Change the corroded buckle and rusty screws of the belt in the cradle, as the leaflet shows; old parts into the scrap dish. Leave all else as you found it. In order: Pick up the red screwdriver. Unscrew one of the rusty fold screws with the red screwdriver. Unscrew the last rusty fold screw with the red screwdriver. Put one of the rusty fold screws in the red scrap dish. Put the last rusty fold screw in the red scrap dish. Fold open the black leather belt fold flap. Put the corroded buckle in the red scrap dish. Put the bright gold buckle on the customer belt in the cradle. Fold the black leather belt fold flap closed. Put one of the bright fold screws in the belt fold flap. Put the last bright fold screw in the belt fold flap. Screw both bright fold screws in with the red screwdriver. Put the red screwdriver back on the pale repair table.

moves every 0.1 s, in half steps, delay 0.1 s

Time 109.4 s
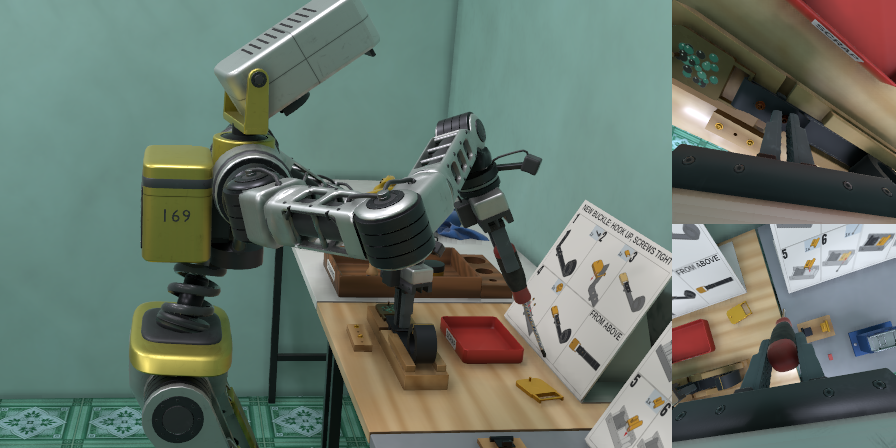C515 R576612610544590504508501400028e526582544 L544673700500600500568500426008e505630759

L500502500502386501500
L500502500502386501500
L500500500500392500500
L500490500500432500500
L500480500
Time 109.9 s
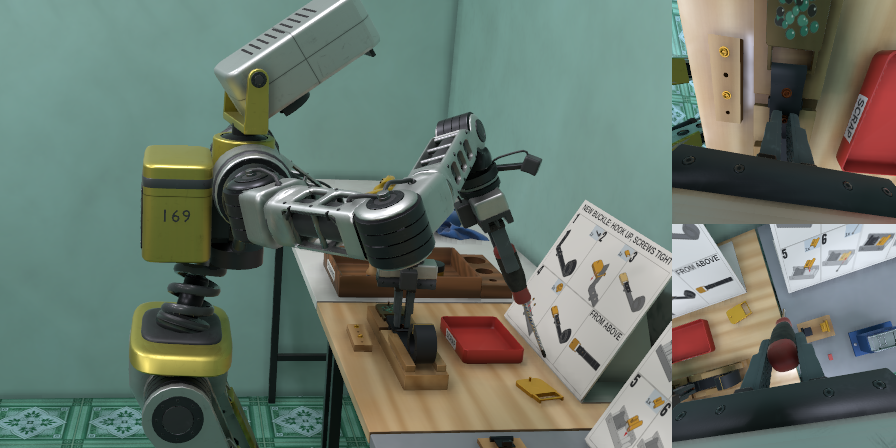C515 R576612610544590504508501400028e526582544 L544673699500600500599500513008e504633757

L500484500
L500494500500500500500
hold
hold
L500478500501502498500
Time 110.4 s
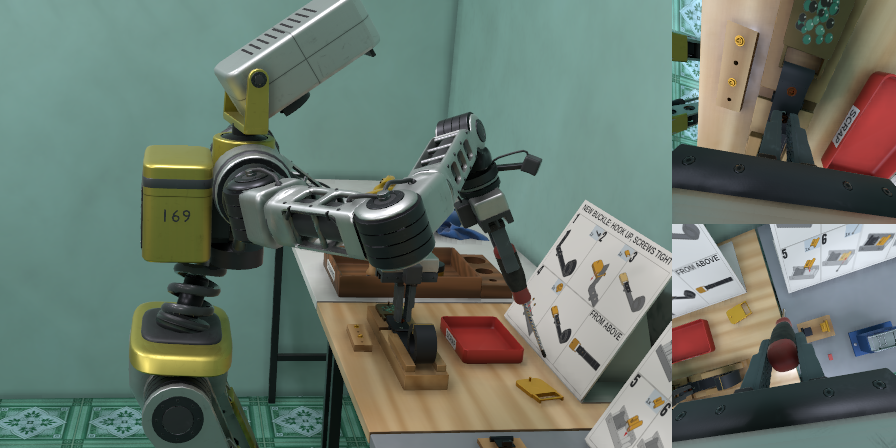C515 R576612610544590504508501400028e526582544 L544670700499600500597501524008e504633757

L507458498501508498500e521470508
L529466496501534492500e526458511
L553486496502560484500e521464506
L565500496505572481500
L568506495508578479500
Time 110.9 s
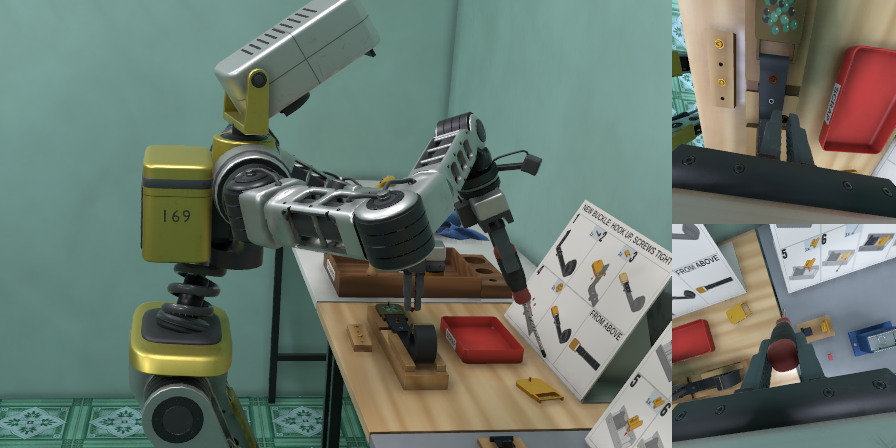C515 R576612610544590504508501400028e526582544 L550664699506600500600494499008e509626758

L568508495512578479500
L568508495515578478500
L570508494516578478500
L570508496520576480500
L568508495523574478500
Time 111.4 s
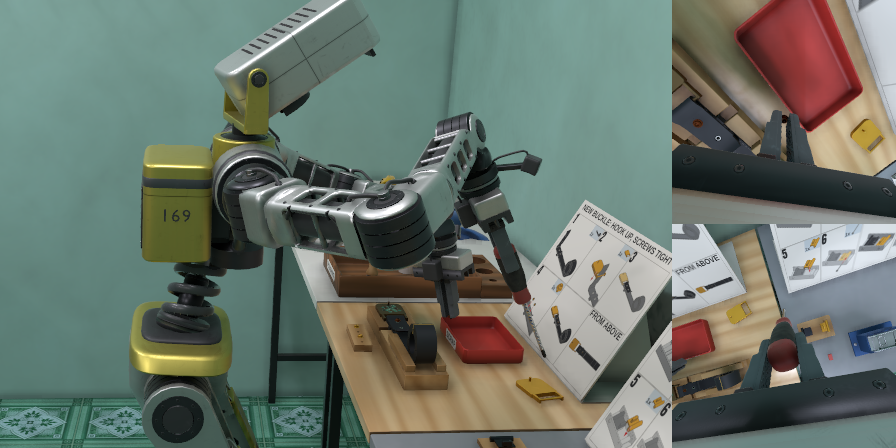C515 R576612610544590504508501400028e526582544 L569666697526597500570481431008e514621756

L567508492525574477500
L564512494529570479500
L559518496528562481500
L539536497520542486500
L518552498509522493500
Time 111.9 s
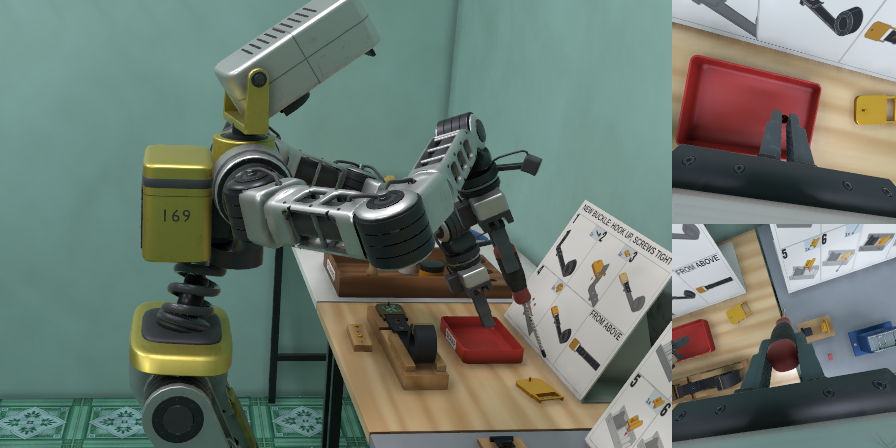C515 R576612610544590504508501400028e526582544 L588670696545589500505497400008e518619752

L504554499
L502542501
L500524500
L498508499
hold
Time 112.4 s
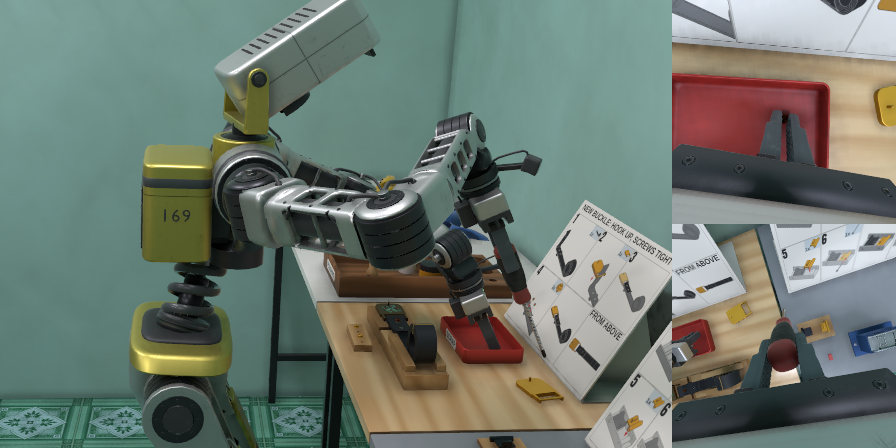C515 R576612610544590504508501400028e526582544 L590680696547588499499500400008e517622751

hold
hold
hold
L500500500500500500512
hold
hold
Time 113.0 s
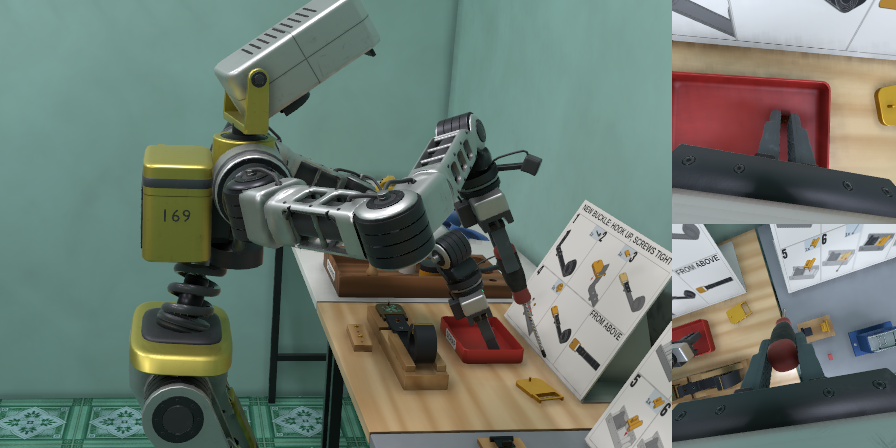C515 R576612610544590504508501400028e526582544 L590680696547588499499499400020e517623751

hold
L500488500
L500466500
L495444502506510500491e509466512
L486430503516528504500
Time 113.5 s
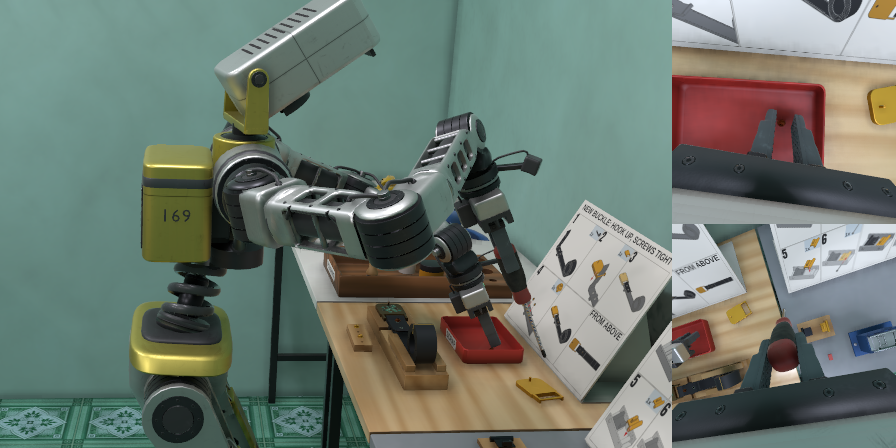C515 R576612610544590504508501400028e526582544 L589675696547588499498500400018e517621751

L477442504525548507500
L469474508533568510500
L462496510536580513500
L461500509536584513500
L461500509536586511500
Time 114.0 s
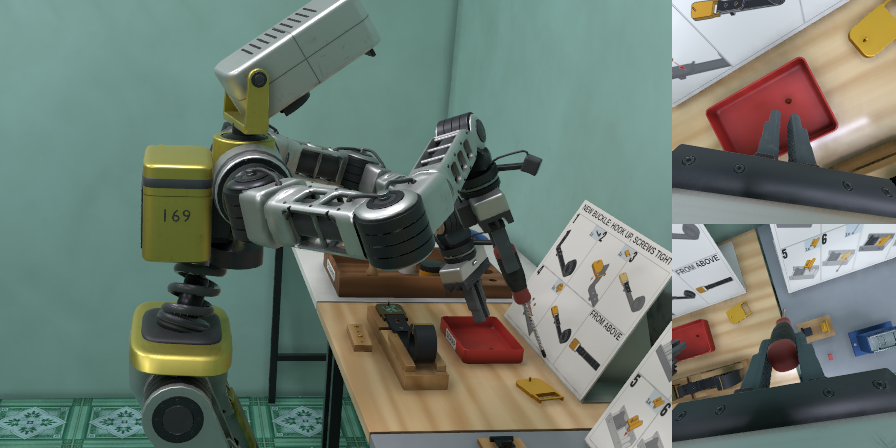C515 R576612610544590504508501400028e526582544 L580666698538592499437525427011e518609757

L462502510535586510500
L462502510530586511500
L461500509529586513500
L461500509528588512500
L461500509525588513500e493474512
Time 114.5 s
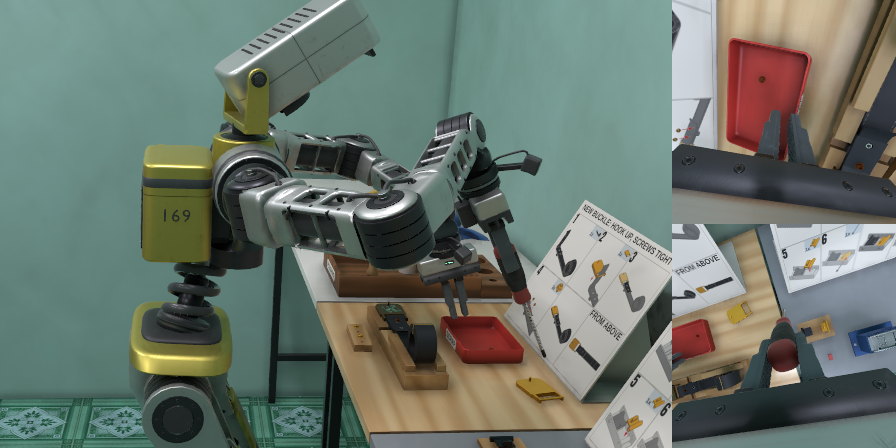C515 R576612610544590504508501400028e526582544 L571666700529596500404529497011e516604760

L461500509523588513500e494474511
L461500509521590512500e491480512
L460500511519590511500e489482513
L462500512517590512500
L462500510515592512500
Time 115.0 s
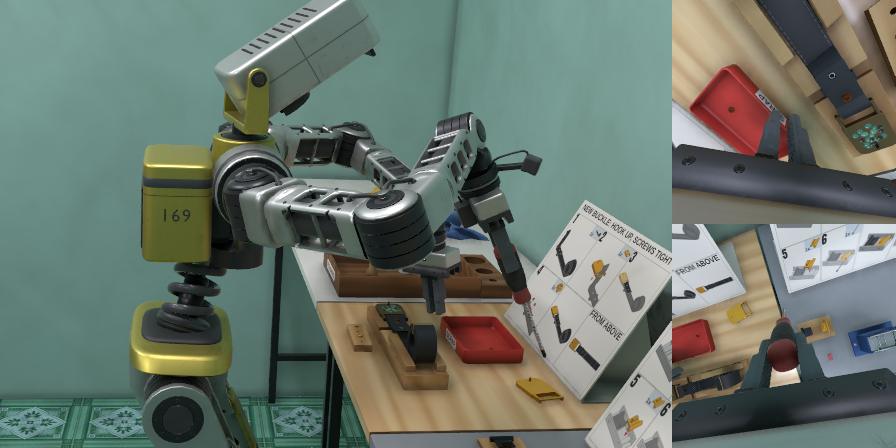C515 R576612610544590504508501400028e526582544 L560666703518598499435513575011e514598764

R500500500 L461502509515592512500
L461500509513592511500
L461500509509592512500
L462500510506588513500
L463500508506586513500
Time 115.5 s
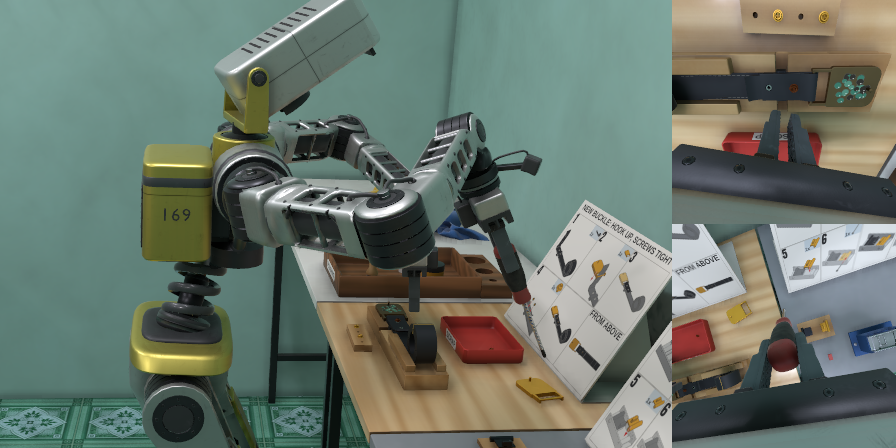C515 R576612610544590504508501400028e526582543 L549666706507600499516500599011e511595767

L469500508503574510500
L478500507502554507500e495488507
L486500503501532504500
hold
L500498500500502500500
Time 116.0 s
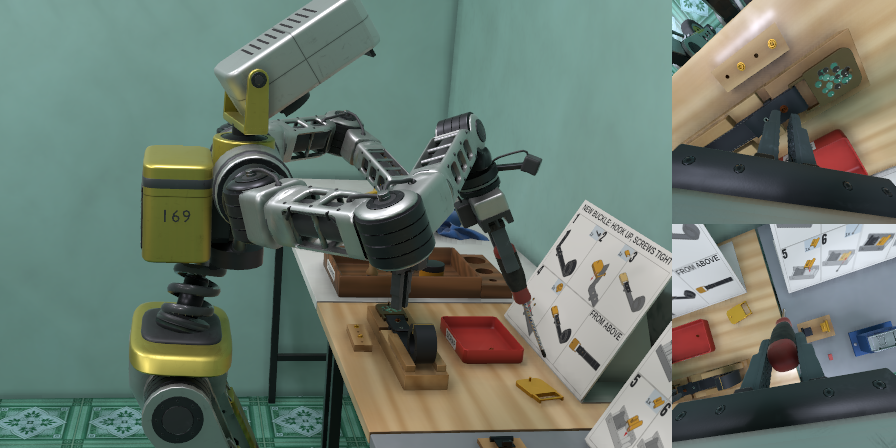C515 R576612610544590504508501400028e526582544 L543666707500600500563500578011e509593769

hold
L500500500
L500508500
L500524500
L500532500
L500530500
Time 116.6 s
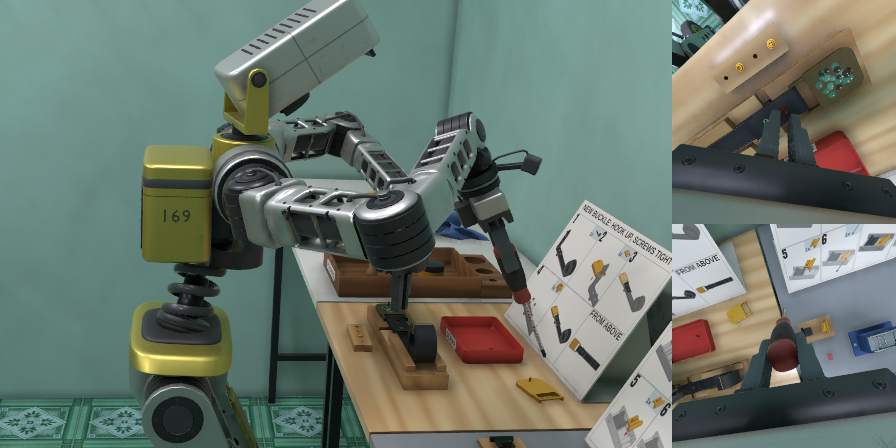C515 R576612610544590504508501400028e526582544 L543668707500600500563500578011e509594768

L500520500
L500510500
hold
hold
L500500500500500500497
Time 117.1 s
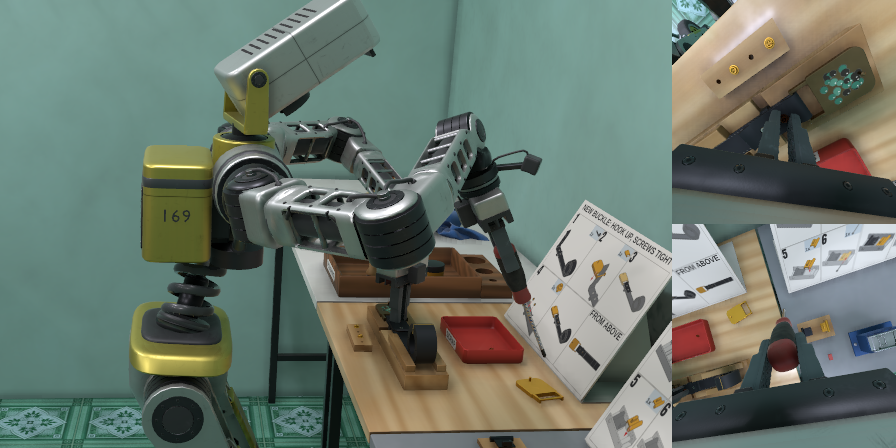C515 R576612610544590504508501400028e526582544 L543673707500600500563500578011e510596768

hold
hold
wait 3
L500500500500452500500
L500500500500404500500
L500500500500388500500
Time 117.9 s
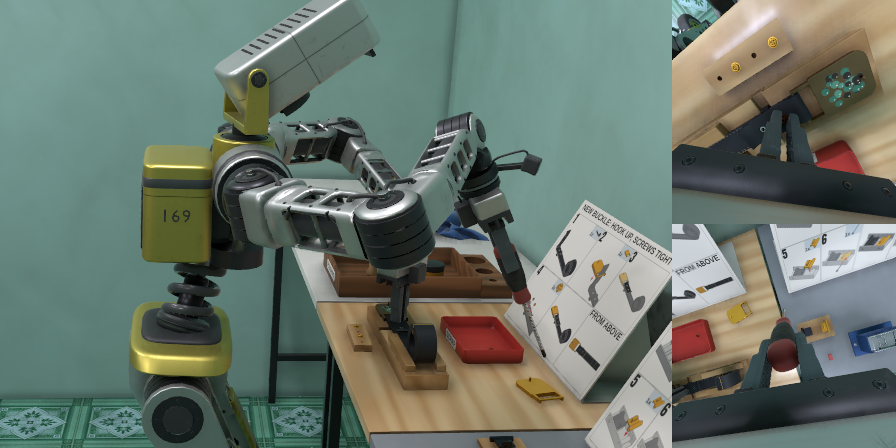C515 R576612610544590504508501400028e526582544 L543673707500600500551500586008e510596768

L500500500500388500500
L500500500500388500500e501504498
L500500500500386500500
L500500500500386500500
L500500500500386500500
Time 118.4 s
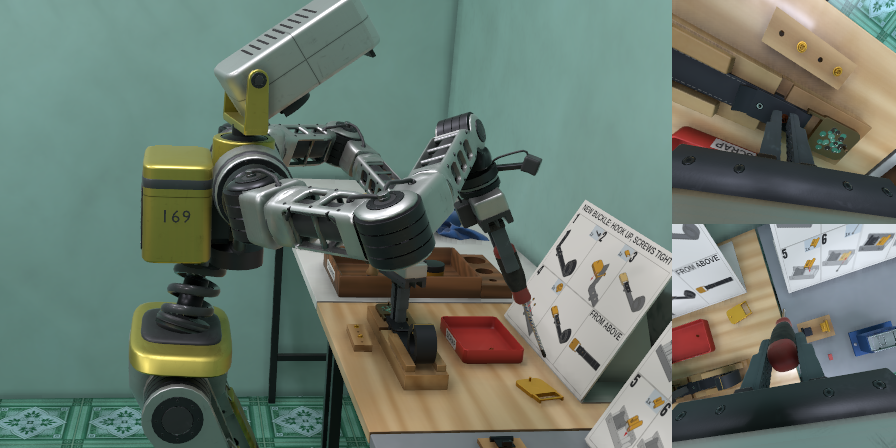C515 R576612610544590504508501400028e526582544 L543673707500600500449500586008e509599768

L500500500500386500500
L500500500500388500500
L500500500500388500500e497506501
L500500500500386500500
L500500500500386500500
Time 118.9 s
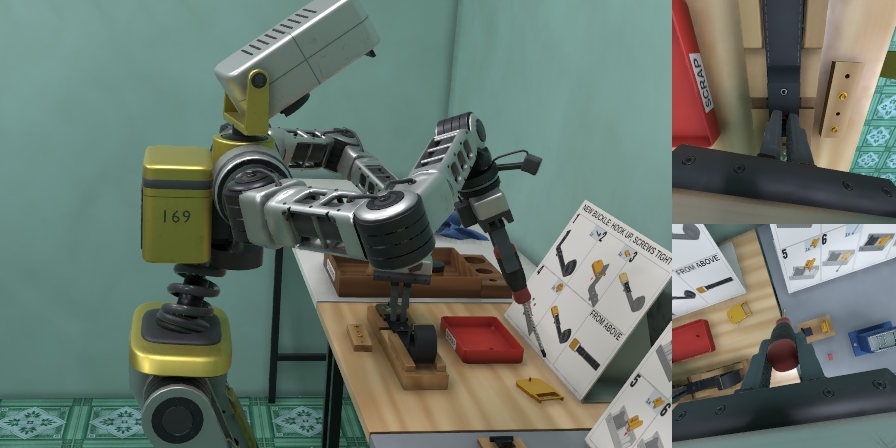C515 R576612610544590504508501400028e526582544 L543673707500600500400500496008e508602769

L500500500501386498500
L500500500501386498500
L500500500500388500500e498508499
L500502500500388500500
L500502500500386500500
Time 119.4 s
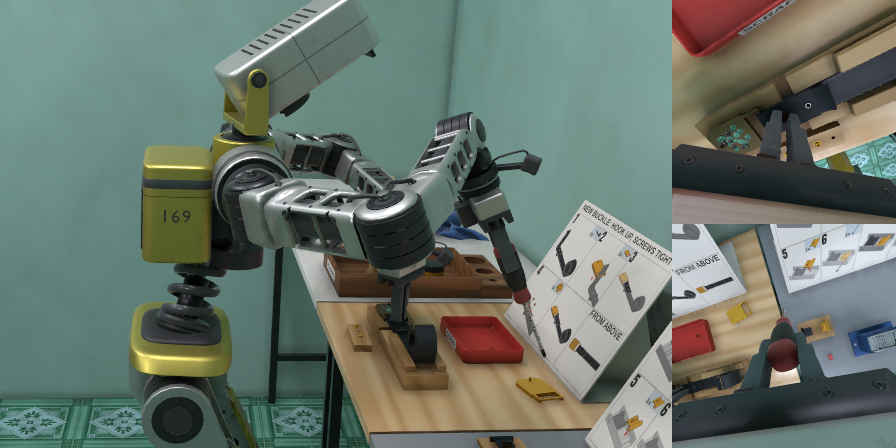C515 R576612610544590504508501400028e526582544 L543673707500600500457500410008e507605769

L498502499500386500500
L500502500500386500500e498508499
L500502500500388500500
L499502502500388500500
L499502502500386500500
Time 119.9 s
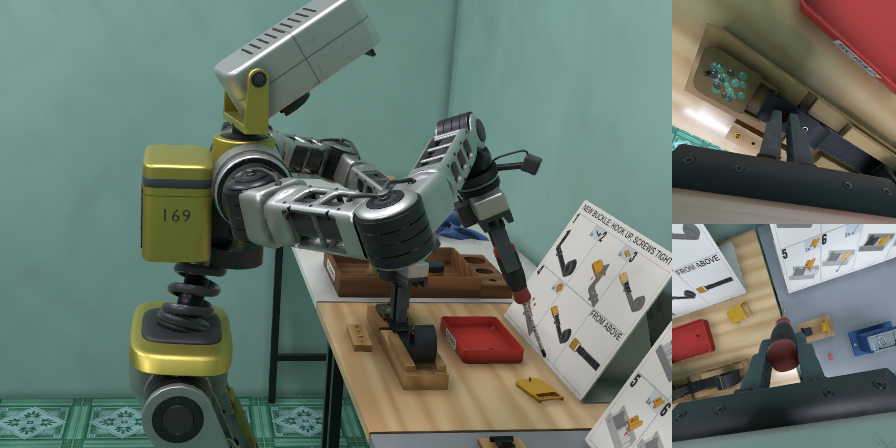C515 R576612610544590504508501400028e526582544 L543673707500600500559500419008e506608769

L500502500500386500500e498510499
L498502499500386500500
L498500499500394500500
L500490500500436500500
L500480500500478500500
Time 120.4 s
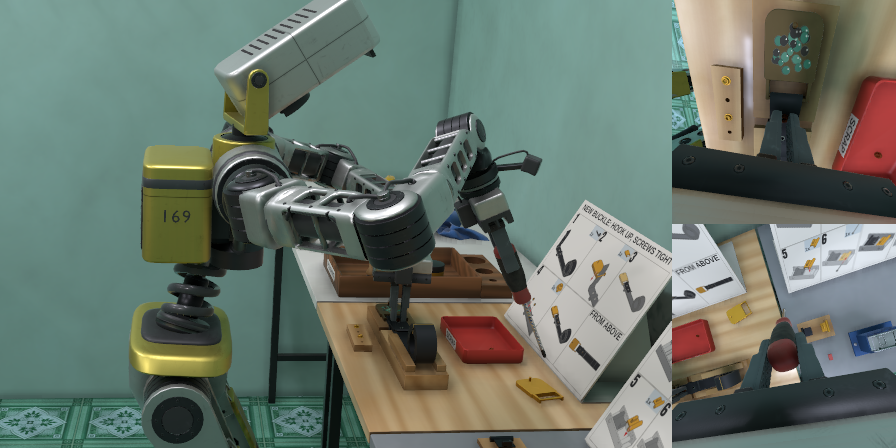C515 R576612610544590504508501400028e526582544 L543673707500600500599500512008e505611769

L500484500
L500494500
hold
hold
L500478500500502500500
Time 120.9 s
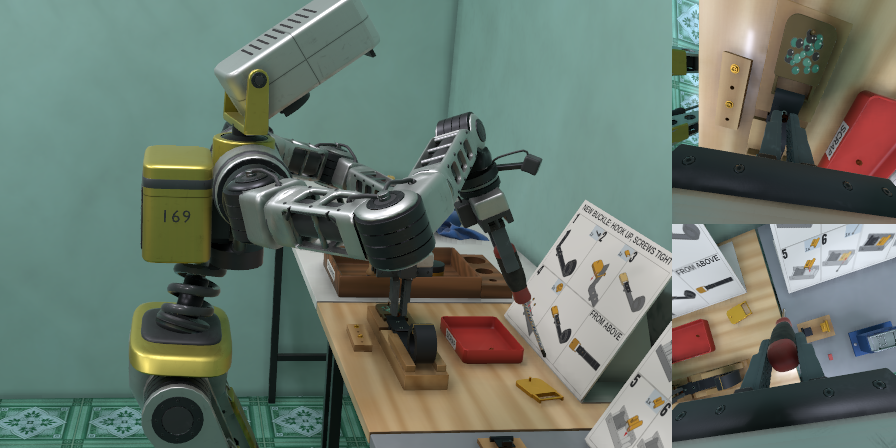C515 R576612610544590504508501400028e526582544 L543670707500600500598500521008e505611769

L505458498501508498500
L526466492501532492500
L546486485503560486500
L557500483507572481500e526488482
L561506479508576479500
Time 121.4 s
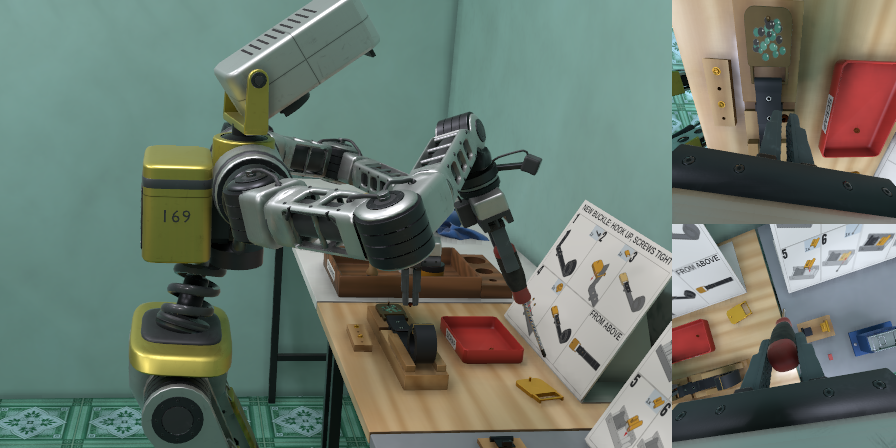C515 R576612610544590504508501400028e526582544 L550664705508600501599492490008e508608768

L560508481512578479500
L558508481514576479500
L559508479516576478500
L560508481521576478500
L560506481525574479500e522488480
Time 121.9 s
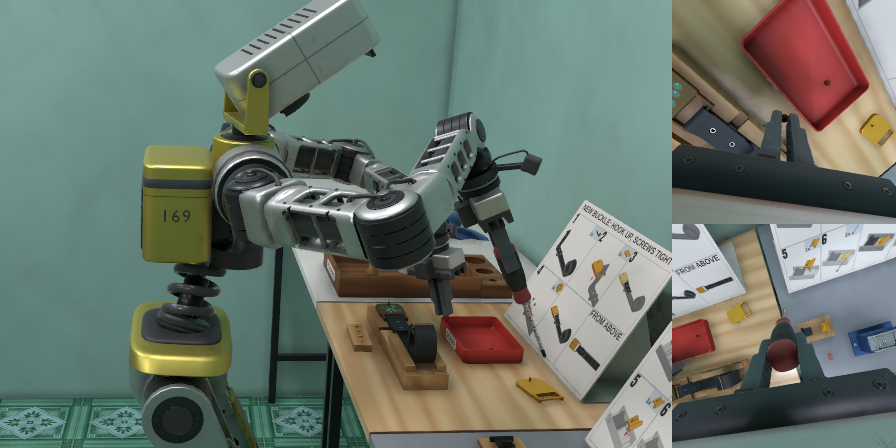C515 R576612610544590504508501400028e526582544 L566666700528596500564481425008e514607762

L560508481526572480500e523486478
L556512482526568480500e521492478
L550520484526562480500e519498477
L534536489520542486500
L515550493509520493500
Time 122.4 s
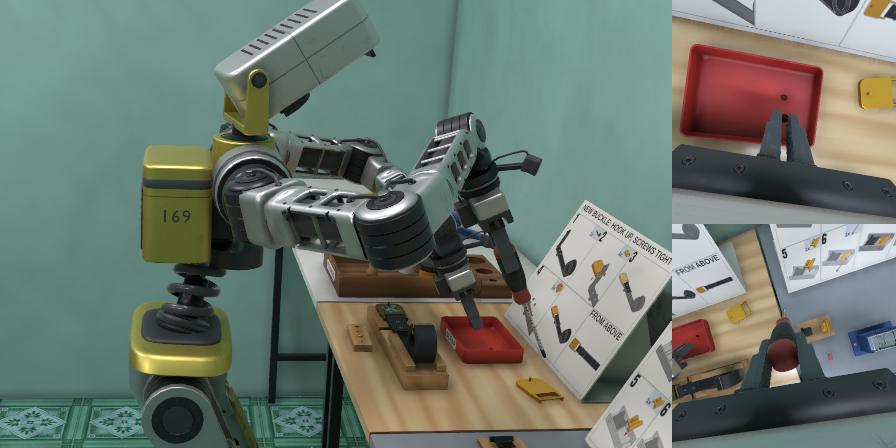C515 R576612610544590504508501400028e526582544 L581670695546589500504498400008e520604756

L503552499
L500542500
L500522500500500500500
L500506500
hold
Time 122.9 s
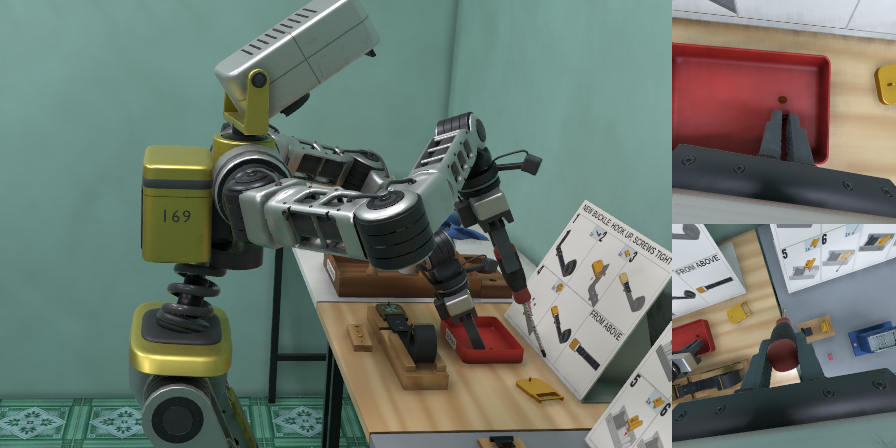C515 R576612610544590504508501400028e526582544 L582680694547588500499500400008e521610753

hold
L500500500500500500512
hold
hold
hold
L500498500
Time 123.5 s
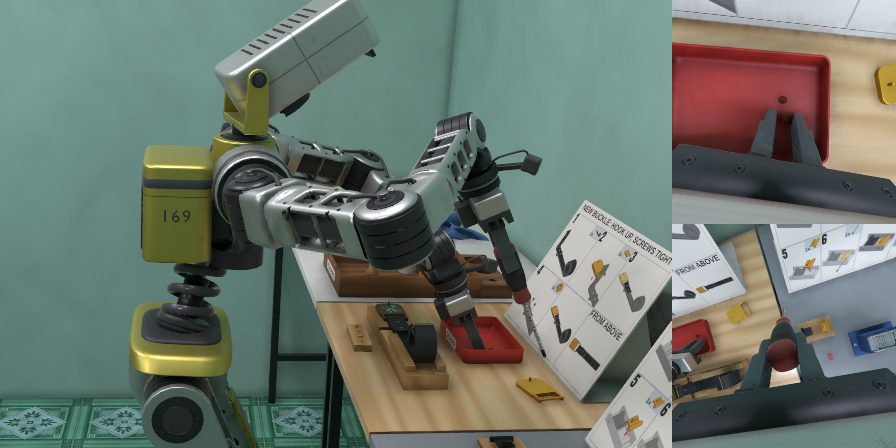C515 R576612610544590504508501400028e526582544 L582680694547588500499500400020e521610753

L500480500
L497458501500502500528
L489440500503510503500
L479432499508522507500
L462452499512538513500
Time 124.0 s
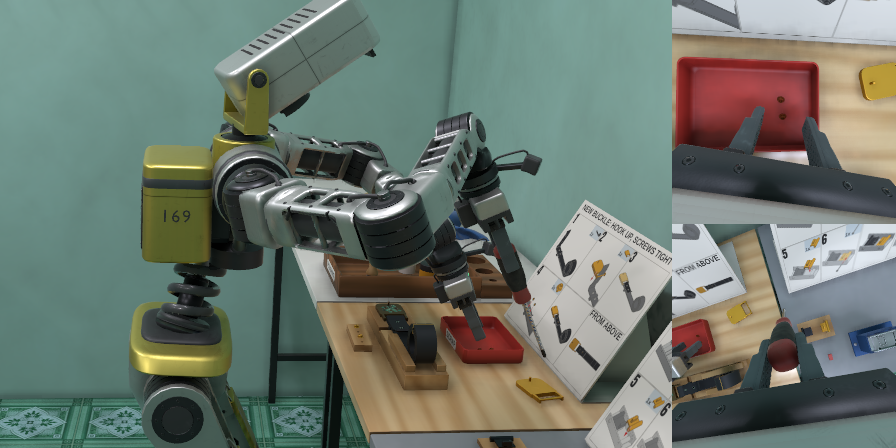C515 R576612610544590504508501400028e526582544 L581670694546589499493502400048e520606755

L446482497517554519500e492464516
L439496497517562519500e489468517
L439498497515564518500
L439500499513566517500
L439500499509566516500
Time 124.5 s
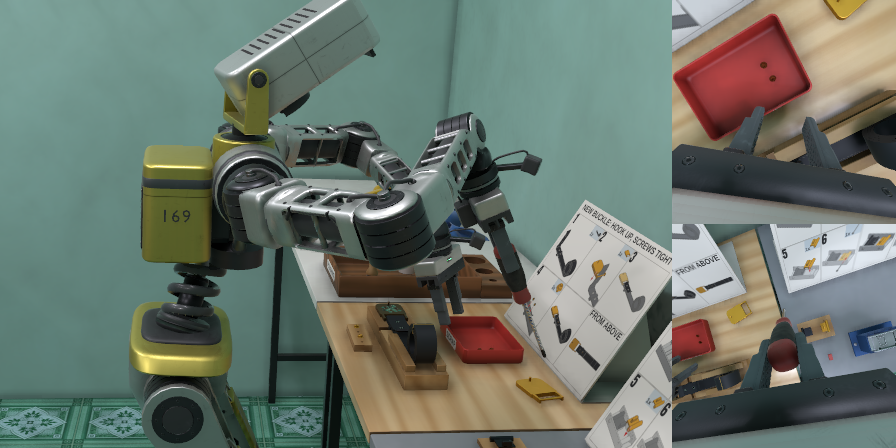C515 R576612610544590504508501400028e526582544 L566666694529595492442510419048e518597760

L439498499507566515500
L439500499505566515500
L441500498502564513500
L448502498498558512500
L464518500497540508500
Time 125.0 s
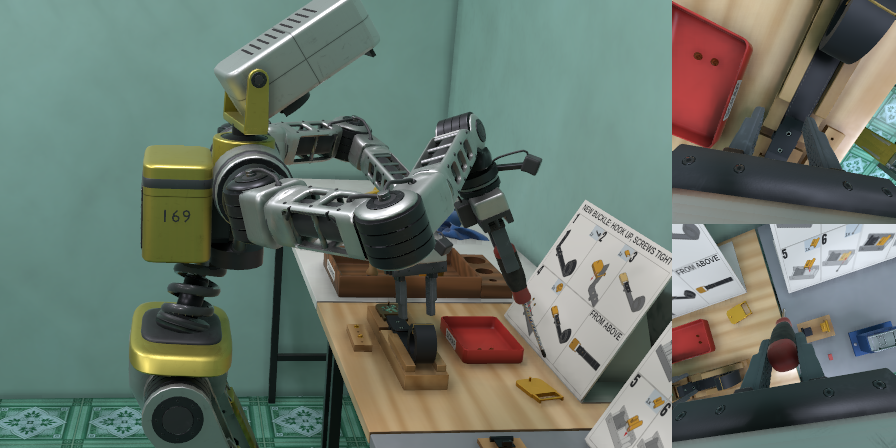C515 R576612610544590504508501400028e526582544 L549665693508598485405503468048e513595765

L479534499499522504500e501510498
L492538499499510502500
L498532499
L500520500
L500506500500500500500
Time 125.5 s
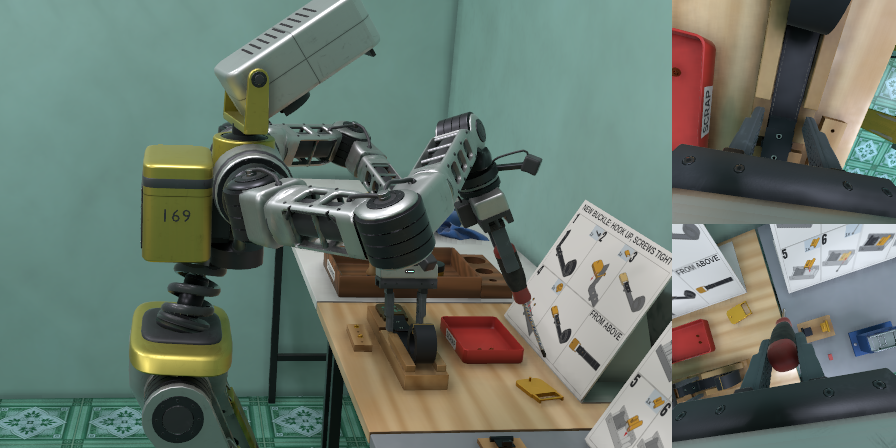C515 R576612610544590504508501400028e526582544 L545673693503598483401500483048e513598765

hold
hold
L502498501500500500483
hold
L500500500
hold
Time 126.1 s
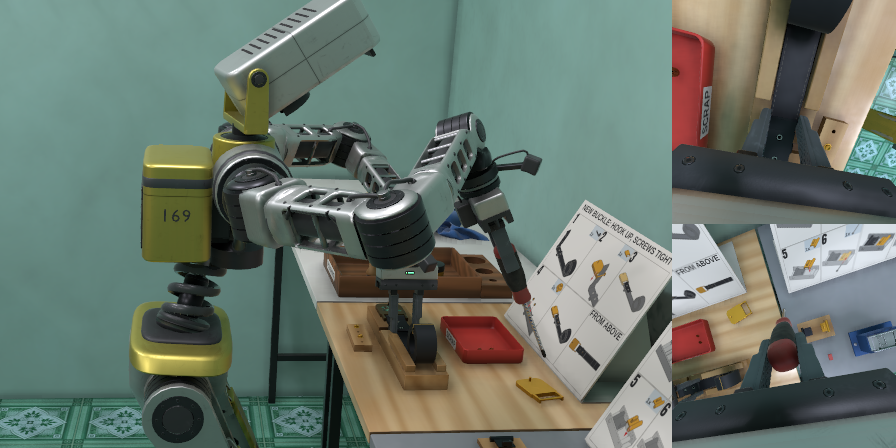C515 R576612610544590504508501400028e526582544 L545674693503598483401500484032e513598765

L500496500
L500490500496500499500
L499484502492500499500
L501478504488500498500
L499472508484500496500
L498464512480500497500
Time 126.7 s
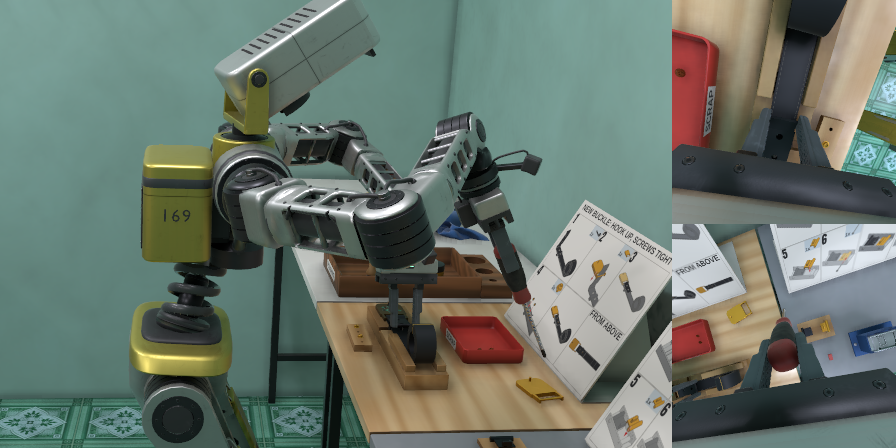C515 R576612610544590504508501400028e526582544 L545670694504597477401500484032e510597768

L498460518478500496500
L496460524476500496500
L493462531474500497500
L493466536474500497500
L495472538474500497500
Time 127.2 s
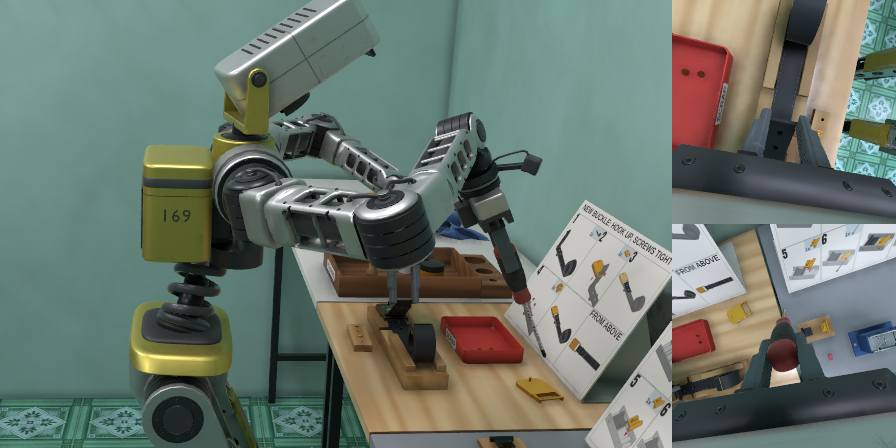C515 R576612610544590504508501400028e526582544 L544660699507589456401500484032e494596778

L493478542474500497500
L492484544476500496500
L493490542479500494500
L495494537481500495500
L495498530484500498500
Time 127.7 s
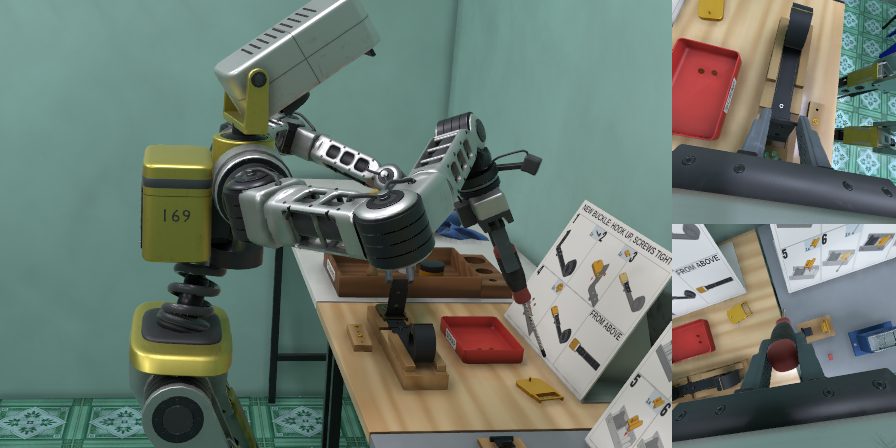C515 R576612610544590504508501400028e526582544 L542654711511576436401500484032e476597784

L497500520490500498500
L497502509
L499502502500500500536
L500502500
hold
